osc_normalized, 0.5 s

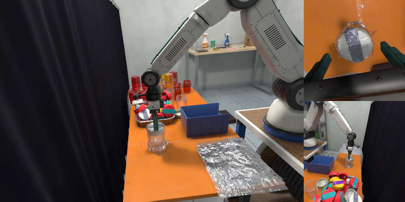R 793 -164 150, 0 0 -100, -4 -100 0, 110. Camera 833 556 564, -4 -92 -39, -99 8 -8

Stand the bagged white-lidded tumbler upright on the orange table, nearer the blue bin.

[-0.340, 0.012, 0.493, 0.000, 0.000, 0.000, -1.00]
